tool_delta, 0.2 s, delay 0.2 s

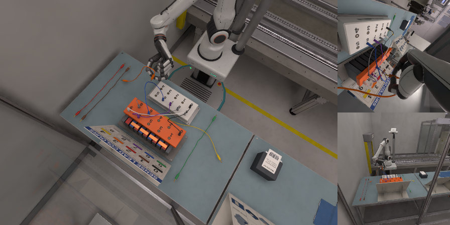R -39 871 516, -55 20 -81, 83 16 -53, 0, tips 24 51 155, 26 77 157, 9 64 89, -14 61 80, -31 59 73. Base. Camera 1113, 5 94 35, 100 -5 0

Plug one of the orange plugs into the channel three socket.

R579578476465517499500t501506498i501493497m500500501r500500500l501500500 B500500500
